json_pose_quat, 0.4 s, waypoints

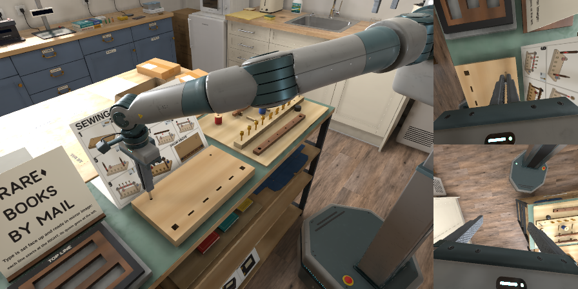R 437 -278 430, 0 0 -100, 0 100 0, 128. L 321 912 95, 0 1 -100, 96 29 0, 6. Base. Camera -259 1015 679, 67 -41 -62, -53 -85 -2
{"right": {"position": [0.437, -0.278, 0.430], "rotation": [0.001, 0.000, -1.000, 0.001], "gripper": 0.128}, "left": {"position": [0.321, 0.912, 0.095], "rotation": [0.003, -0.594, -0.804, -0.002], "gripper": 0.006}, "base": [0.000, 0.000, 0.000]}

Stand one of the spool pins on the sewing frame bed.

{"right": {"position": [0.438, -0.278, 0.430], "rotation": [0.001, 0.000, -1.000, 0.000]}, "left": {"position": [0.321, 0.912, 0.090], "gripper": 0.000}}
